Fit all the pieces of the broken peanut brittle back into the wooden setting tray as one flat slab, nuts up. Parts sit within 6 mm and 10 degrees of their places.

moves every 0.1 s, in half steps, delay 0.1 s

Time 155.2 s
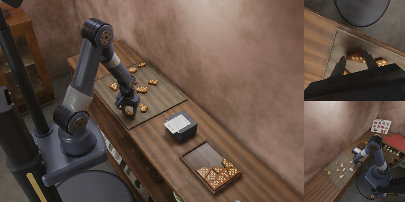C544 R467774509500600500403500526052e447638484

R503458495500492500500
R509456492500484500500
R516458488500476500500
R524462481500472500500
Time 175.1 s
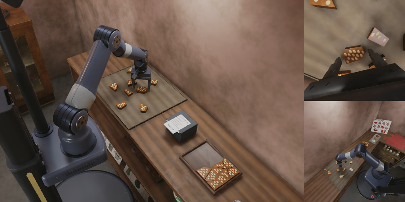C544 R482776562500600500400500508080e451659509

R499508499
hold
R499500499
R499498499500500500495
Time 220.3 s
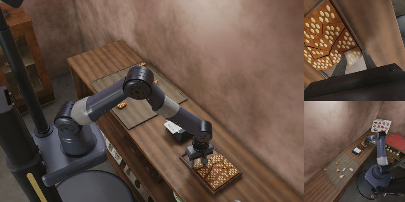C544 R549775430500600500406500465047e487660438

hold
hold
R500498500500500500509
hold
hold
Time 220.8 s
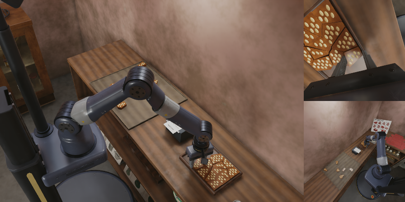C544 R549775430500600500406500465047e487660438

R497500500500500500514
R497500500500500500509
hold
hold
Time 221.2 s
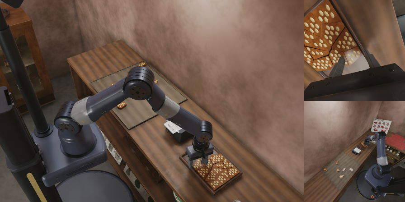C544 R549776430500600500406500465056e487660438

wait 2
R497494500
R497488500
R500478500
R499470501
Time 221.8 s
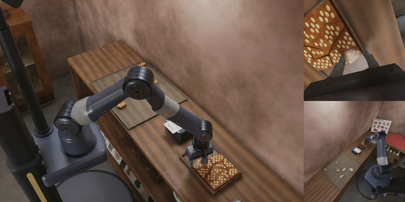C544 R549775430500600500406500465057e487660438

R497460505
R494454511
R486450523500502500500
R478450536500504500500
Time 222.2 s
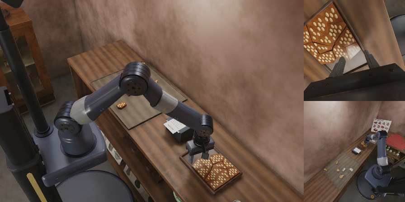C544 R549766431500600500406500465057e483655439

R470458551500504500500
R464470562500504500513
R458480573500504500500
R454488584500506500500
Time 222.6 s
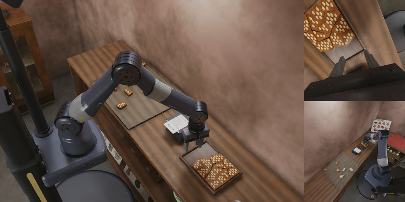C544 R543758442500600500405500468058e476647444

R451492589500506500500
R450494591500506500500
R450496585
R452498581501504501500
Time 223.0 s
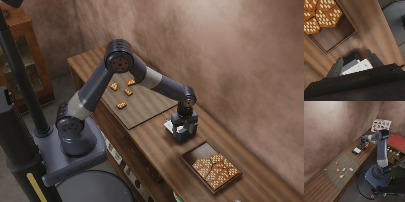C544 R532756462500600499404500472070e469642454

R450500582501506501500
R450500582501506499500
R455498581501506499500
R456496580501506501500
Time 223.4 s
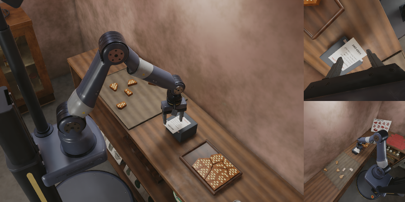C544 R522756480500600499403500476070e463639462

R455498581501506501500
R452498581500508500500
R455498581500508500500
R457498581503506500500
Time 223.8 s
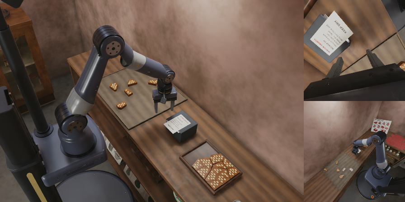C544 R512755498500600499402500481070e458638470

R456500580503506500500
R453502577501506501500
R453502577500506500500
R453500580500506500500
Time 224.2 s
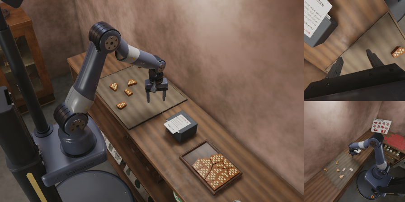C544 R502756517500600499401500486070e454639478

R453496582501506501500
R453494585503506500500
R450496588500506500500
R450498588500506500500
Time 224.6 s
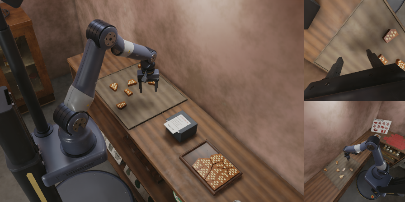C544 R492755535500600499400500491070e450641487

R454502584503504500500
R456504583503504500500
R458508578501506501500
R458510576501506501500
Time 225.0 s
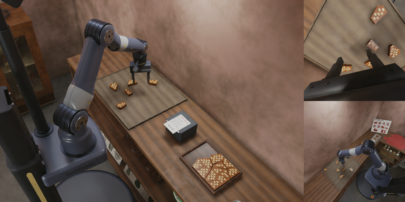C544 R481756555500600499400500495070e446646498

R459516569500504500500
R461524562
R468530548503502500500
R475530535503504500500
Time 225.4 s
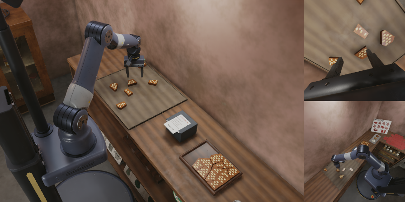C544 R472760571500600499400500498070e443653508

R483532523
R491534514500502500500
R497530505
R499524501
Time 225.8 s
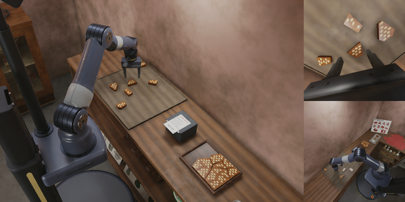C544 R468767577500600499400500500070e442659514

R499518499
R499512496
R500508497
R500506497
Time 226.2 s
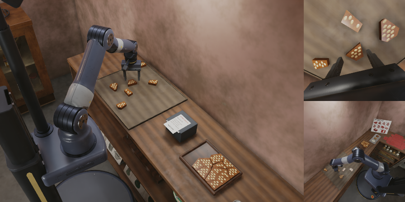C544 R468772577500600499400500501070e442662515

R500504497
R500502497
R500500497
hold
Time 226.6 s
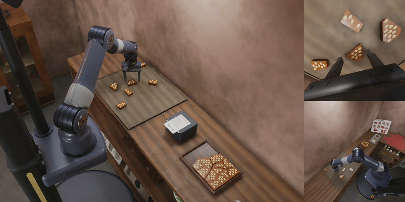C544 R468774577500600499400500501070e443662516

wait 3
R500498494
hold
R500498497
hold
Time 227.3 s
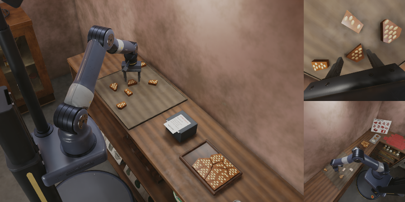C544 R468774577500600499400500501070e443662516

hold
R499500499
R499504499
R500508500
R500510500
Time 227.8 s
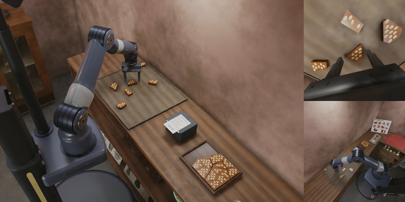C544 R468774577500600499400500501070e443663516

R499510499
R499510499
R500508497
R501504499
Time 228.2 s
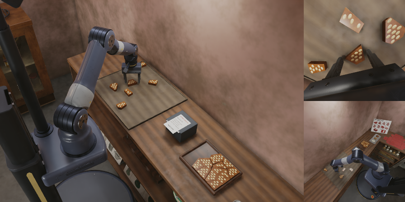C544 R468777577500600499400500501070e443664517

R500502497
hold
hold
R499498499500500500495
hold
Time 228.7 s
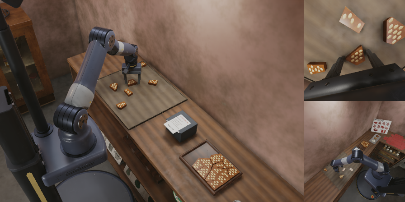C544 R468778577500600499400500501070e443665517

R499498499500500500495
R500498497500500500495
R500498497500500500495
R500498497500500500495
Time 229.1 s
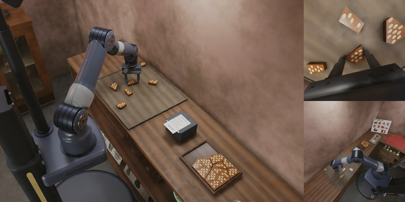C544 R468778577500600499400500501060e443665517

R499498499500500500495
hold
R501498499501500499495
R501498499
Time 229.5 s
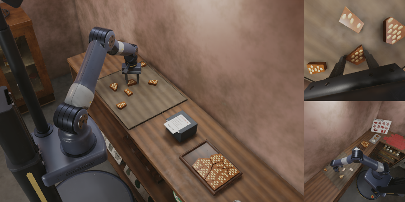C544 R468778577500600499400500501055e443665517

hold
hold
R499494499
R499488499
R499480499
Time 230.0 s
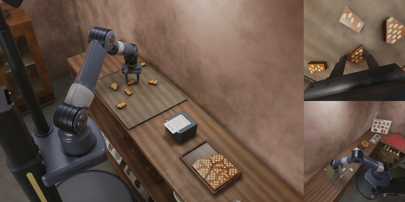C544 R468777577501600499400501501055e443665517

R499470499
R500460497501498501500
R503454495501496501500
R514448485500492500500
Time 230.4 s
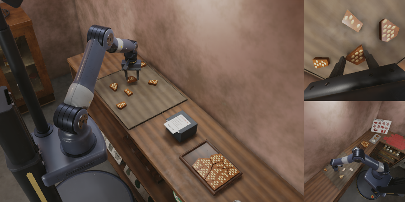C544 R468770577500600500400500499055e442661515

R521446473499488501500
R531448459499484501500
R538454447500480500500
R547464436500476500500
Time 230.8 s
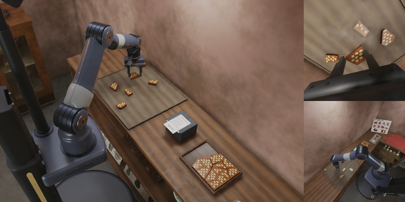C544 R474759571500600500401500489055e443654509

R555472429500476500500
R558480424500474500500
R559484422499472499500
R561490421499472499500
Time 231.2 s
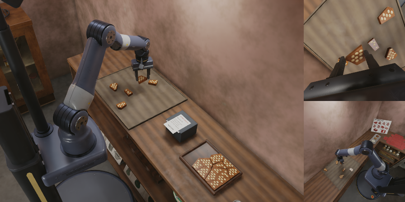C544 R486754555500600500405500470055e447647498

R561492421500472500500
R562494423500472500500
R562494423500470500500
R558496424500470500500
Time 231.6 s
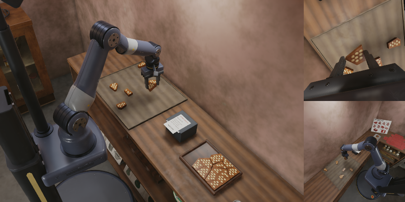C544 R500752538500600500414500449055e453644489

R556498428499470499500
R556500428499468499500
R558502427500468500500
R561502427500468500500
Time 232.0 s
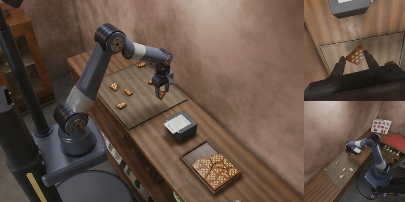C544 R513753522500600500428500430055e458643482

R563502427500468500500
R562500425499468499500
R559498422499468499500
R558498424500468500500
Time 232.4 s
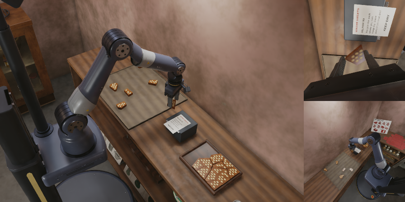C544 R527753506500600500448500415055e465644475

R558500424500470500500
R561502424499470499500
R562502425499470499500
R564500424500470500500
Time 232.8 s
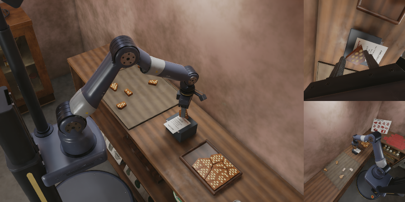C544 R540753489500600500469500405055e472647467

R562498423500470500500
R559498425500472500500
R558500427499474499500
R558504427499474499500
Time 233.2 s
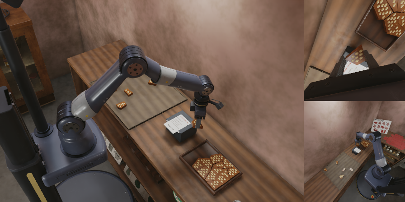C544 R554753472500600500491500400055e481653460

R553508428500474500500
R547518436500478500500
R543526446499482499500
R534534456499486499500
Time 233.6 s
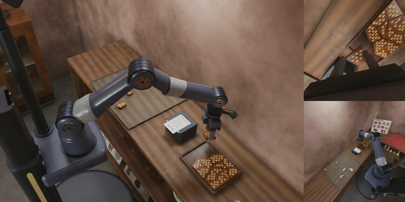C544 R566757458499600500509500400055e488662453

R522536467500488500500
R510536481500490500500
R503534495499494499500
R500528500
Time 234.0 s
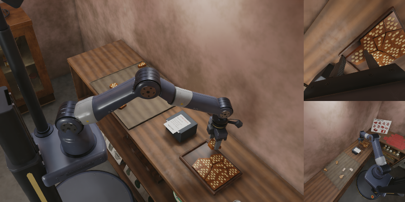C544 R571765452499600499518500402055e494670449

R499522499501498499500
R499516499
R497512500500500500500
R497508500
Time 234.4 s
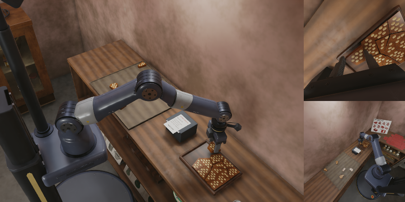C544 R571770451500600500519500402055e495672449

R496506498
hold
R497500500
hold
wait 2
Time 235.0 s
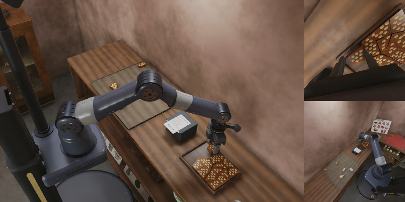C544 R570772452500600499519499402055e496673449

hold
hold
R499498501
hold
hold
R497498500
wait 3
R499500499
R499502499
R499502499
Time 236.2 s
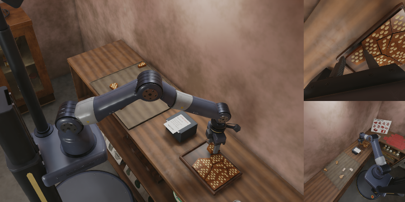C544 R570772452500600499519499402055e496673449

R497502500
R497504500
R499508501
R500508500
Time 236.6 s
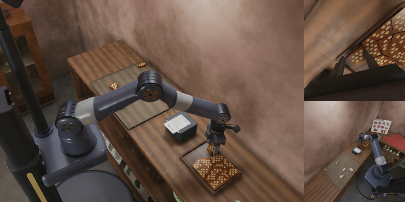C544 R570773452500600499519499402055e496674449

R499506499
R497504497
R499502499
hold
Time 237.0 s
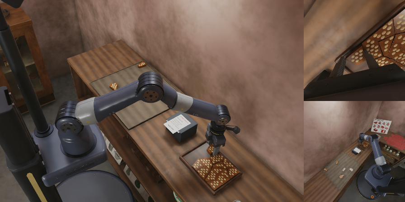C544 R570775452500600499519499402055e496675449

R500500500
R501500499
hold
hold
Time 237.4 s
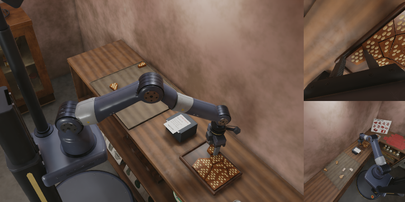C544 R571775452500600499519499402055e497676449

hold
R499496499500500500509
hold
hold
R497500500500500500514
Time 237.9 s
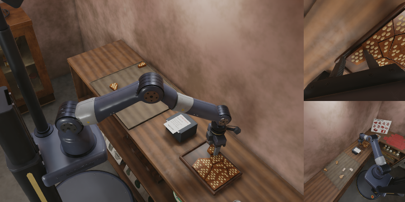C544 R571775451500600499519499402055e497676449

R497500500500500500509
hold
hold
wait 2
R499492499
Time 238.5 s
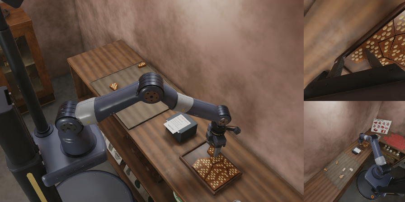C544 R571775451500600499519499402064e497676449

R499486499
R499478501
R499472501
R496462504500502500500
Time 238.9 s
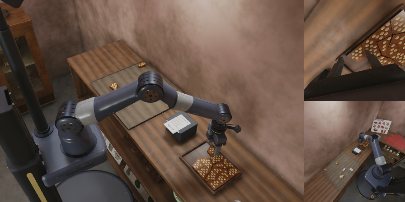C544 R571772452500600499519499402064e496675449

R490452507500504500500
R478452517501506499500
R464454529501508499500
R450458543500510500500
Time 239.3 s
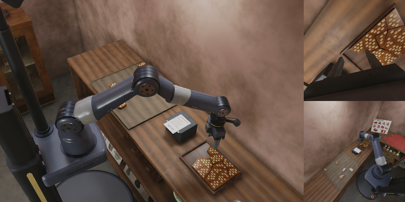C544 R568763454500600500515500401064e493668450

R439466552499512501500
R432476559500512500500
R429484561500512500500
R427490563500514500500
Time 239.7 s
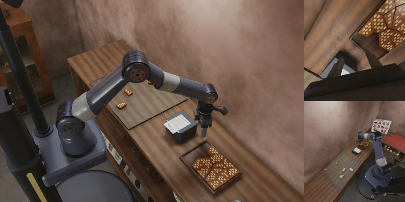C544 R554756466500600499506499400064e483656455

R427496563500514500500
R426498564501514501500
R427498565501516501500
R427498568500516500500
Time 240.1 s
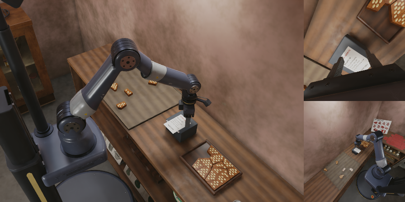C544 R538755481500600499495499400064e474647462

R425498570500516500500
R426500567501516501500
R424502565501516501500
R426502564500516500500
